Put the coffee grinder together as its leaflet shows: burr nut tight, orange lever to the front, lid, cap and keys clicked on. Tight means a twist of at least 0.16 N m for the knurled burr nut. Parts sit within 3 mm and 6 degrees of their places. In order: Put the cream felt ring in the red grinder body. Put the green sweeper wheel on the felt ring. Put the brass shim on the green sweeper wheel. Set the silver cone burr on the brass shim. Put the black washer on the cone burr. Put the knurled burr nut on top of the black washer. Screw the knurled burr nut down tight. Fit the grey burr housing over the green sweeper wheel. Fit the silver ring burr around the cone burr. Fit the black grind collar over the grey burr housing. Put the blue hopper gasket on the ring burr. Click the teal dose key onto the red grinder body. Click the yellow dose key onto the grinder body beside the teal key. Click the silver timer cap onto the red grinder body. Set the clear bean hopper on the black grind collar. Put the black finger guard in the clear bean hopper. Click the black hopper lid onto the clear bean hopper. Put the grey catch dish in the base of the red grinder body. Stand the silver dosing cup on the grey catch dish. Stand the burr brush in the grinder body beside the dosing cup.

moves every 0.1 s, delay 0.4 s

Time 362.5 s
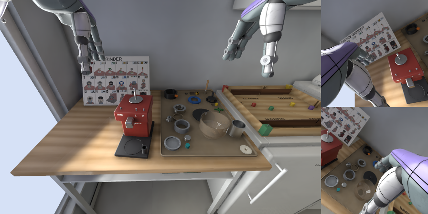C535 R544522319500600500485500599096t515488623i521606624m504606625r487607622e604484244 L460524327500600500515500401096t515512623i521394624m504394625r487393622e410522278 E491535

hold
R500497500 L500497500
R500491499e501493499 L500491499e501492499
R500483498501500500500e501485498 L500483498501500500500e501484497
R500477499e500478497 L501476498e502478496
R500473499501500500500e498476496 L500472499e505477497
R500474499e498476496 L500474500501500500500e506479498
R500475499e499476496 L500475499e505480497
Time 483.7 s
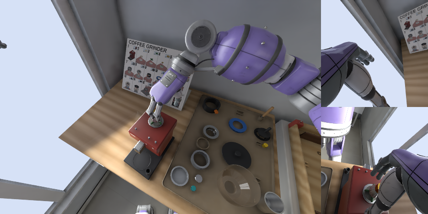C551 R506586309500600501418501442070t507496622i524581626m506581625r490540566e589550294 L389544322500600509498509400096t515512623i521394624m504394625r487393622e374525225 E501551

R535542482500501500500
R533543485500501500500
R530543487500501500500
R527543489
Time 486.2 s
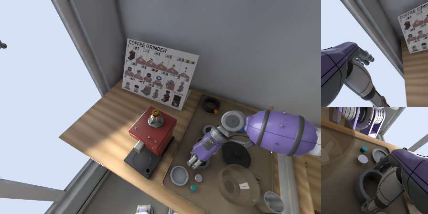C551 R542642290500600500416500446070t515503625i523589626m506589626r490540566e611565263 L389544322500600509498509400096t515512623i521394624m504394625r487393622e374525225 E501551

Rr500500497
Rt501517499i499491500m500489499r500500497
R500499499r500500497
R500491499r500500497
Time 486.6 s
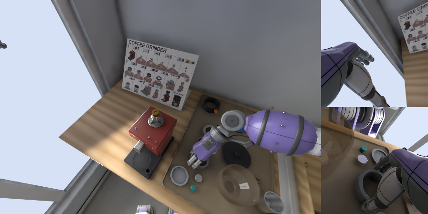C551 R542642291500600501416500446069t515504625i524588626m506589625r490540565e611565263 L389544322500600509498509400096t515512623i521394624m504394625r487393622e374525225 E501551

R500480500t500518499m500490499r500500497
R500466501
R498455502500501500500r500501498
R493449505500502500500e506480504
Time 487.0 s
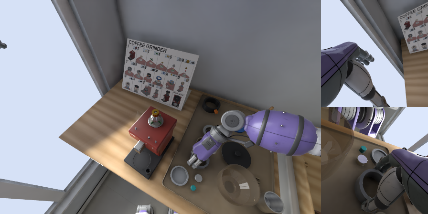C551 R542641290500600500416500446067t516505624i523588626m506588625r490540561e611564263 L389544322500600509498509400096t515512623i521394624m504394625r487393622e374525225 E501551

R487447508500503500500e502482510
R481448510499503500500r500501499e497486515
R477451511499503500500
R475451515500503500500
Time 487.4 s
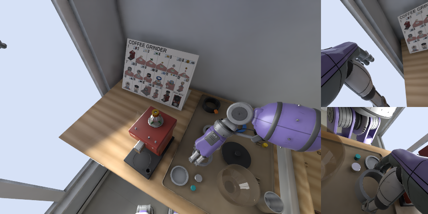C551 R541629291500600501416500446067t515505624i523588626m506588625r490540558e614559262 L389544322500600509498509400096t515512623i521394624m504394625r487393622e374525225 E501551

R473453516499503500500r499501499
R470454517499503500500
R466458517500504500500
R461464518500504500500e471487535
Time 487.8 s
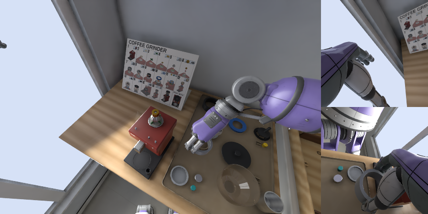C551 R534606295500600501413500450067t515505624i523588626m506588625r490542557e613553268 L389544322500600509498509400096t515512623i521394624m504394625r487393622e374525225 E501551

R457472519500503500500e466488536
R453485522500503501500e461494534
R454501523500503501500
R464519520501503500500
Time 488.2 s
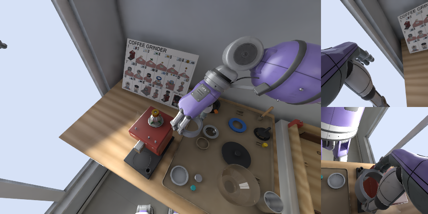C551 R519585303500600500411500455067t515505624i523588626m506588625r489543556e601548285 L389544322500600509498509400096t515512623i521394624m504394625r487393622e374525225 E501551

R476534514501503500500
R490534507
R498526502
R501514500
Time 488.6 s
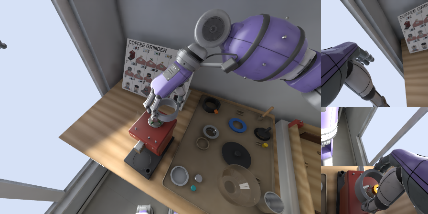C551 R502580310500600500409500458067t515505624i523588626m506588625r489543556e588546295 L389544321500600509498509400096t515512623i521394624m504394625r487393622e374525225 E501551

R501506500
R500502500
hold
hold
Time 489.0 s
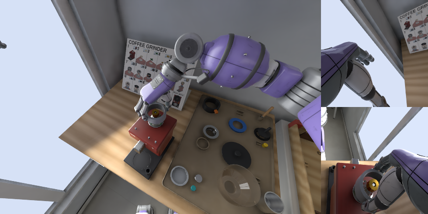C551 R496592314500600500408500461067t515505624i523588626m506588625r489543556e583553297 L389544321500600509498509400096t515512623i521394624m504394625r487393622e374525225 E501551

hold
R500500499
R499501499
R499502499
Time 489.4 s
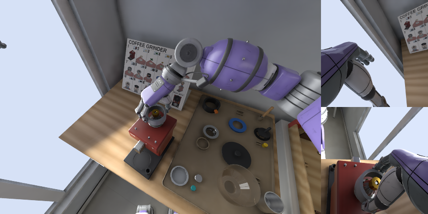C551 R496594314500600500408500461067t515505624i523588626m506588625r489543556e583553297 L389544321500600509498509400096t515512623i521394624m504394625r487393622e374525225 E501551

R499503498
R499504498
R500505499
R500505500
R501505500
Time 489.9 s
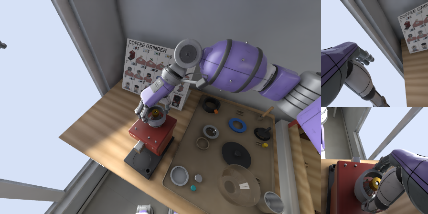C551 R495594314500600500408500461067t515505624i523588626m506588625r489543556e583554297 L389544321500600509498509400096t515512623i521394624m504394625r487393622e374525225 E501551

R500505500
R500505500
R499505500
R499506500
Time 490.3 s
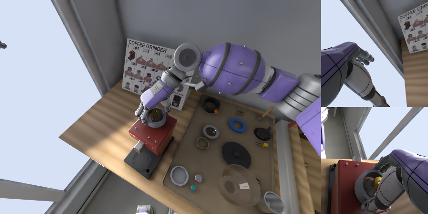C551 R495597314500600500408500461067t515505624i523588626m506588625r489543556e583555296 L389544321500600509498509400096t515512623i521394624m504394625r487393622e374525225 E501551

R500506500
R500505500
R500504500
hold
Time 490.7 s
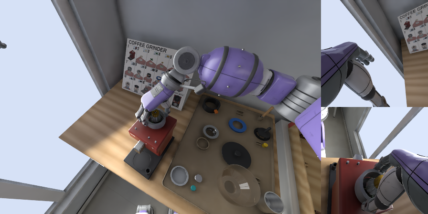C551 R495599314500600500408500461067t515505624i523588626m506588625r489543556e583556296 L389544321500600509498509400096t515512623i521394624m504394625r487393622e374525225 E501551

hold
hold
Rt499509500i500496500m500495500
Rt500501500i500501500m500500501
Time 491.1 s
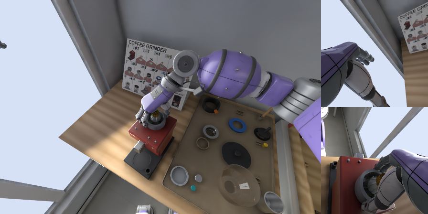C551 R495601314500600500408500461067t515505624i523587626m506588625r489543556e582557296 L389544321500600509498509400096t515512623i521394624m504394625r487393622e374525225 E501551

Rt500499500m500501500
Rt500499500i500502500m500502500
Rt500498500i500502500m500502499
R499498500t500498500i500503500m500503500
R499491500t500495500i500505500m500506500r500499504e500492502
R500483500i500505500r501498506
R506472500500501500500r501498507
R515464499500503500500t500498500i500503500m500502500r500499505
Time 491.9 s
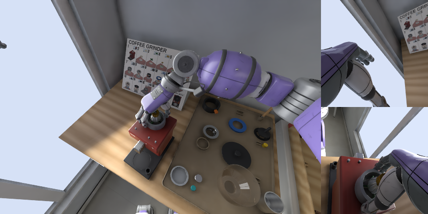C551 R495601314500600500408500461072t515502624i524590626m506590625r489543556e582557296 L389544321500600509498509400096t515512623i521394624m504394625r487393622e374525225 E501551

R527464501500505500500t500497500i500504500m500504500r500500504
R538470505500506500500
R544479508499505500500
R547487510499505500500e531490479
